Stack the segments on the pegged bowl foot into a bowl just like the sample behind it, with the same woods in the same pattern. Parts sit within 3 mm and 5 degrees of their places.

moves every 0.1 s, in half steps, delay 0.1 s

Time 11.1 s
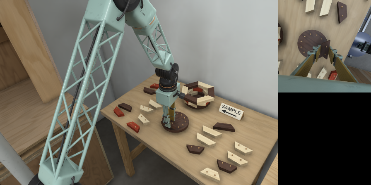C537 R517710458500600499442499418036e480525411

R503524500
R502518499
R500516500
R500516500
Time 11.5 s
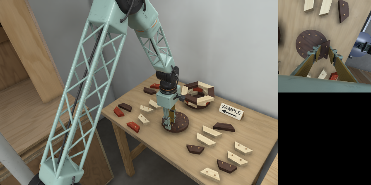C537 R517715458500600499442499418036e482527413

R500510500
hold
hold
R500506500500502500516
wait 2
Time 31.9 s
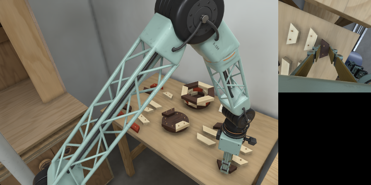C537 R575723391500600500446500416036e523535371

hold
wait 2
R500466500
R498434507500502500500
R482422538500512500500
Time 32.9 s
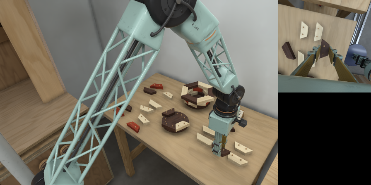C537 R567706409501600498427499431036e507525378

R455474609504546502500
R454478611504546502500
R454484611504548502500
R454490611504546502500
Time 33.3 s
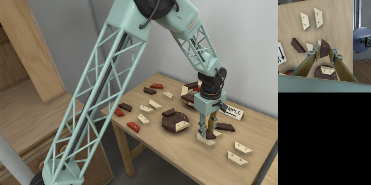C537 R558701432501600498409500460036e499524390

R454498611504546502500
R454506614504548502500
R454512611504546502500
R459518598503540500500
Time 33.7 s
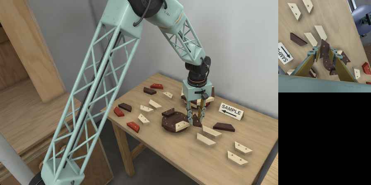C537 R549702455500600498400500493036e493528403

R467520582506534501500
R476518559506522501500
R484516537
R494512518
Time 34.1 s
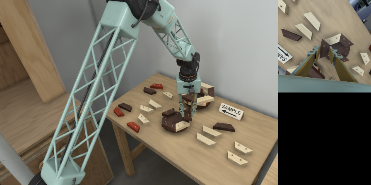C537 R543705469500600499400500509036e491532412

hold
R502500499
hold
R500502500
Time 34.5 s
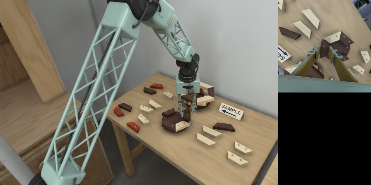C537 R543706469500600500400500509036e491532412

R499516498500502500500
R497530500
R496534501
R494524502
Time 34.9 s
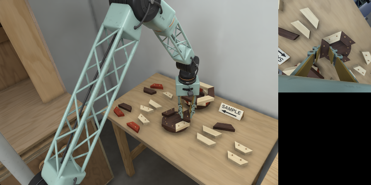C537 R542711469500600500400500510036e493535414

R496518501
R499516498
R500516500
R500514500
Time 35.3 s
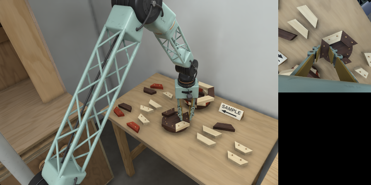C537 R542714469500600500400500510036e494537415

R500510500
hold
hold
R500502500500500500516
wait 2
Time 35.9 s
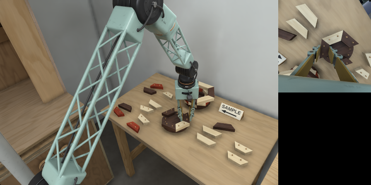C537 R542715469500600500400500510036e494537416

hold
hold
hold
R500484500
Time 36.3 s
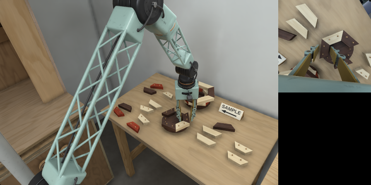C537 R542716469500600500400500510053e494537416

R500456500
R520438481500494500500
R556442451500480500500
R587462423498468501500
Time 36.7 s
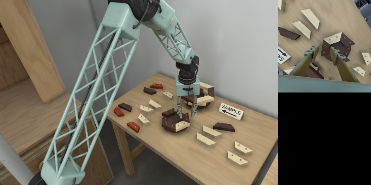C537 R547705465501600500400500504053e493531409

R599476413498462501500
R601490409498460501500
R601504409499458498500
R601514409499456498500
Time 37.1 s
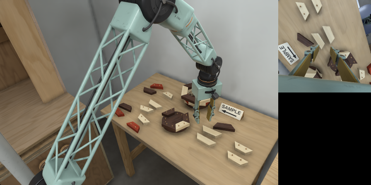C537 R567702446499600501403499475053e504532397

R598520408499458498500
R599526410497458497500
R599530410497458497500
R593532418497462497500
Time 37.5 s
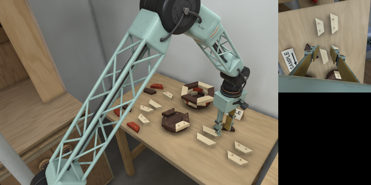C537 R588707428498600501416499446053e518538386

R579532427497468497500
R561530445498476494500
R540528464498486494500
R523520481
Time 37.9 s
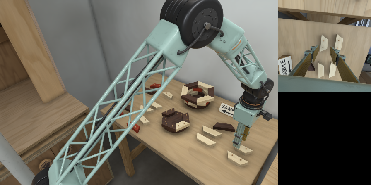C537 R601713415498600501427499432053e528544380

R509510492
hold
hold
hold
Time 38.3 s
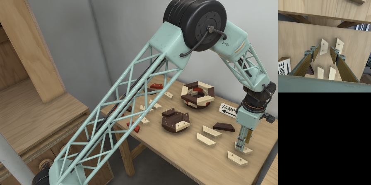C537 R602714414500600500427500431053e528545380

R500520500
R501538502
R501544502
R500532500
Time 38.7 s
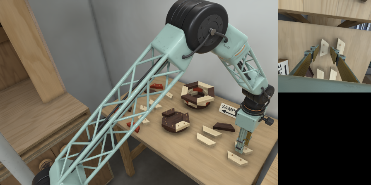C537 R603721414500600499427499431053e531548382

R500518500
R502512499
R500504500
hold
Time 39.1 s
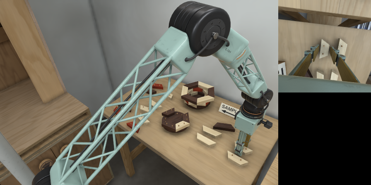C537 R603723414500600500427500431053e532550382

R500500500500500500475
hold
hold
hold
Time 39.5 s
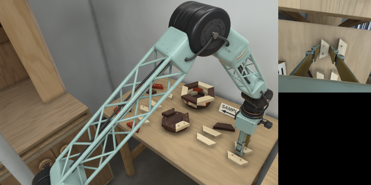C537 R603723414500600500427500431036e532550382

hold
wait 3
R500466500
R495434507
R470422530500498500500
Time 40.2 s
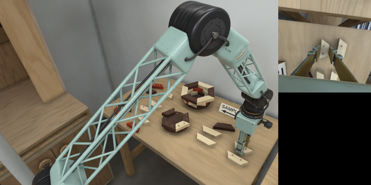C537 R603719414500600500427500432036e529546381

R445442559500496500500
R424460578498494501500
R418464583498492501500
R419470585500492503500
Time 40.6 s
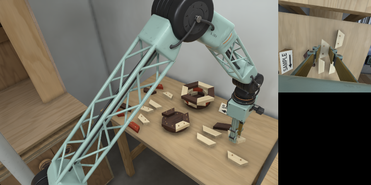C537 R591707427502600500429501429036e516537388

R419474585501492504500
R419478585501494504500
R419480585501494504500
R418486586503492503500
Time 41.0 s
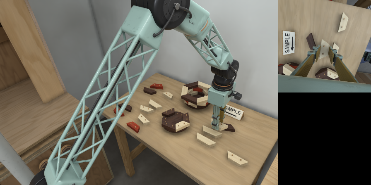C537 R574702444501600499433500426036e505533397

R418490586503492503500
R416498587503492503500
R418506586503492503500
R418512586503492503500
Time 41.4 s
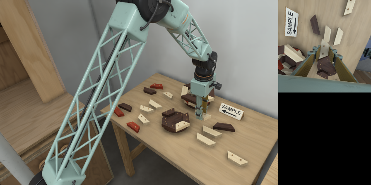C537 R557700462501600499437500422036e495532407

R419514585503494503500
R429516577501494502500
R440518562501494502500
R456518544
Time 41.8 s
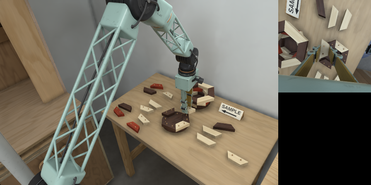C537 R541703479501600498441499419036e487534418

R472514529
R489508515
R497504505
hold
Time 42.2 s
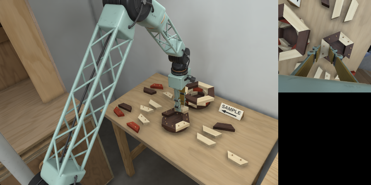C537 R536706484500600499442499419036e486536421

hold
R500516500
R499534498
R497538497
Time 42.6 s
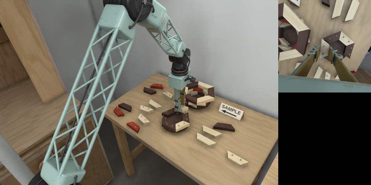C537 R536708484500600500442500419036e487537422

R495526494
R496516495
R499516498
R500516500
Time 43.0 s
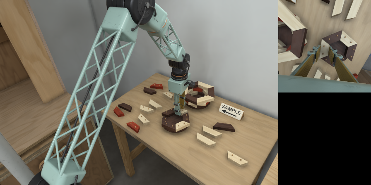C537 R535714483500600500442500419036e488539423

R500516500
hold
hold
R500504500500500500516
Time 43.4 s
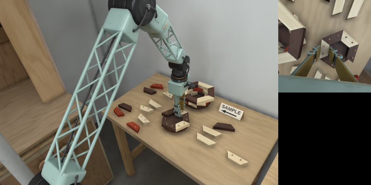C537 R535715484500600499442500419036e489540424

hold
hold
hold
R500494500
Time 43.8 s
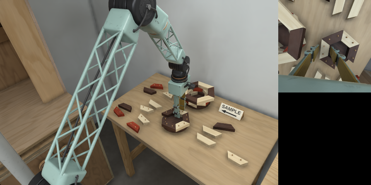C537 R535716484500600499442500419053e489541424

R500468500
R500438503
R496410524500502500500
R490408550500506500500
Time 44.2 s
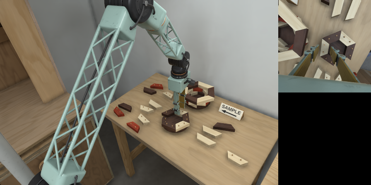C537 R535705485501600500442501419053e485535420

R483426579498512501500
R481448596498516501500
R478476612498518501500
R475492614500520500500
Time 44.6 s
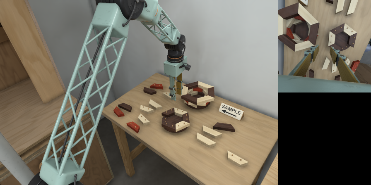C537 R531692504500600499433499425053e480536426

R476506618503522500500
R478522614503520500500
R481552599503516500500
R481582583503514500500
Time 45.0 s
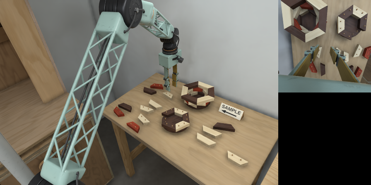C537 R527696527500600498424498435053e478550441

R487588565504512499500
R489576553504508499500
R491556536
R496542524506502498500
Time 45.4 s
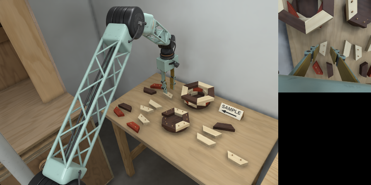C537 R524712538499600497420498440053e479564451

R498522510
hold
R500502500503500500500
hold
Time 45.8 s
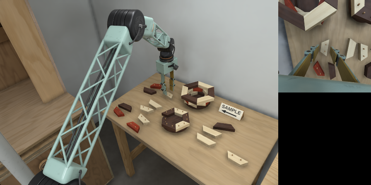C537 R524714539500600499420500441053e479565452

R500504500
R500522500
R501538502
R501544502
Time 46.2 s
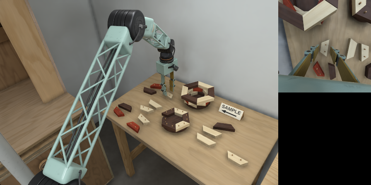C537 R524718540500600500420500441053e480567453

R500532500
R500518500
R500510500
hold
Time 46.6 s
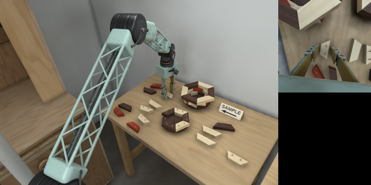C537 R524723540500600500419500441053e480570455

hold
R500500500500500500475
hold
hold
hold
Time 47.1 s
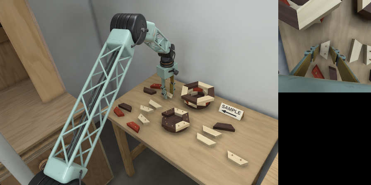C537 R524723539500600500419500441046e480570455

hold
hold
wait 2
R500474500
R498448494500502500500
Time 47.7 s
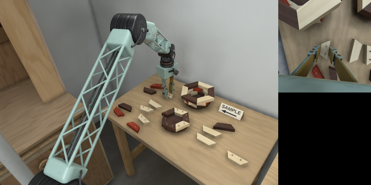C537 R524723539500600500419500441036e480569454

R491426464500510500500
R485428432500518500500
R482434406498526501500
R480440397497532503500
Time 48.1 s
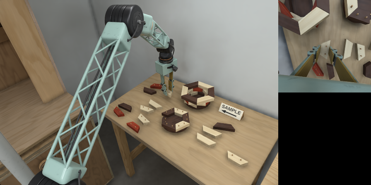C537 R522709530501600502414502448036e476551443

R479454393495534504500
R475464391495536504500
R474482387494538502500
R475496385494538502500
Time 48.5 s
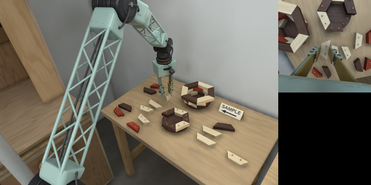C537 R517700508501600503404502472036e473534428

R477508384495538504500
R477514387495536504500
R478518399494534502500
R481518414494528502500
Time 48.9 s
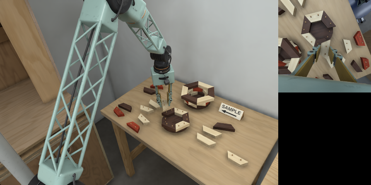C537 R512702484501600502400501498036e472526417

R486520439494518502500
R492518462
R498512481496502501500
hold
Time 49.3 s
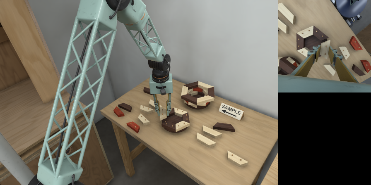C537 R509706473500600501400500509036e472524415

R500500500
hold
R500502500
R502518499
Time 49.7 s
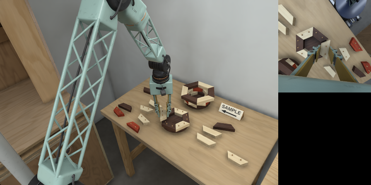C537 R509706472500600500400500510036e472525416

R502532499
R504534499
R506524498
R504518499
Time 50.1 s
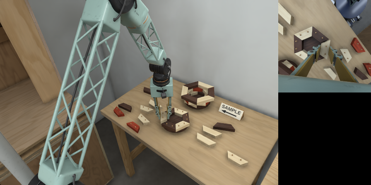C537 R510711472500600499400500510036e475528419

R503516500
R500516500
R499516498
hold
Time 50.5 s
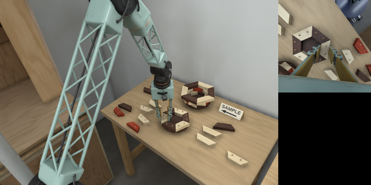C537 R510715472500600500400500510036e476530421

hold
hold
R500504500500500500516
hold
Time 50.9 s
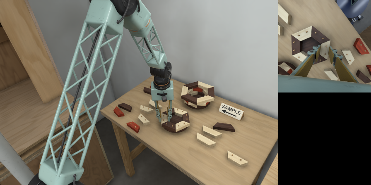C537 R510715472500600500400500510036e476530421

hold
hold
hold
hold
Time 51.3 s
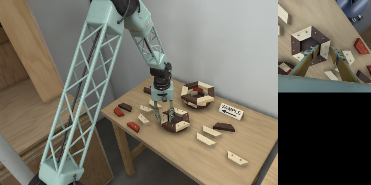C537 R510716472500600500400500510053e476531421

R500482500
R500454500
R476434499500488500500
R433438498500468500500
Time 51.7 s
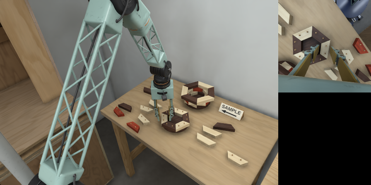C537 R510710472500600500400500509053e473525416

R394456497498450501500
R377474495498440501500
R375500497498434501500
R377526495498434501500
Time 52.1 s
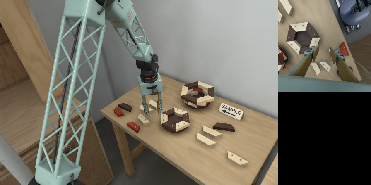C537 R489702471501600501404501473053e457518414

R390544495498440504500
R407550494498450504500
R431544495498466504500
R452536498499480506500
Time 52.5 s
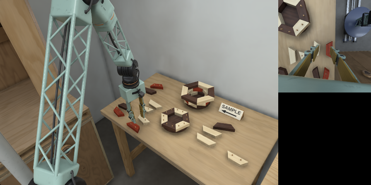C537 R467710470502600500422502437053e447520422

R476526499
R492512499501498504500
hold
hold
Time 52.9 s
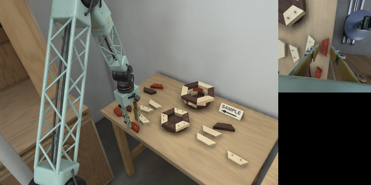C537 R462714470500600500426500432053e447522424

hold
hold
R501522502
R501540502
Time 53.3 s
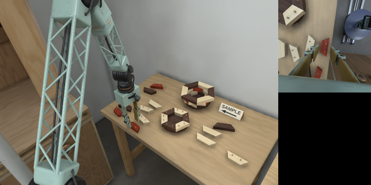C537 R462714470500600500426500433053e448523425

R501544502
R500532500
R500520500
R500512500
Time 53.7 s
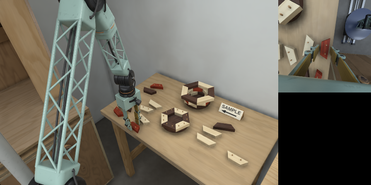C537 R463723471500600500426500433053e450528431

hold
R500500500
R500500500500500500475
R500500500
